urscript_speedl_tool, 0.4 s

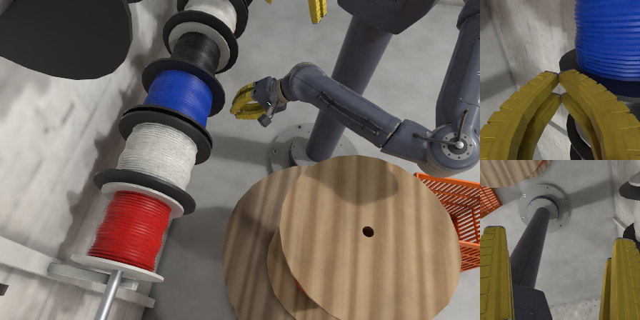R 141 532 740, 0 100 0, -81 0 59, 110. L -13 743 579, -75 65 15, -64 -76 12, 0. Camera 1719, 0 88 48, 100 0 0

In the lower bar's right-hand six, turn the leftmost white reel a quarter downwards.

speedl(in_tool([0.000, 0.000, 0.000, 0.00, 0.00, 0.00]), a=5) # right
rq_move(0) # right
speedl(in_tool([0.143, 0.101, -0.100, -0.06, 0.01, 0.00]), a=5) # left
rq_move(254) # left
